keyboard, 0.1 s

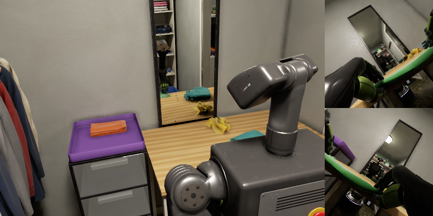R 255 771 917, -40 53 75, -25 -85 47, 10, tips 15 34 125, 21 58 126, 4 59 126, -13 58 122, -28 61 109. L 65 769 877, 6 53 85, -3 85 -53, 12, tips 15 -32 125, 21 -59 126, 4 -59 126, -13 -57 122, -27 -61 109. Base. Camera 1580, -2 40 92, 100 6 0

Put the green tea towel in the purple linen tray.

R> x10 thumb 1 8 -2 index 0 -5 -1 middle 0 -3 -1 ring 0 -1 0 little 0 -2 0 L> x11 thumb 1 -6 -2 index 0 4 -1 middle 0 1 -1 ring 0 3 0 little 0 3 0
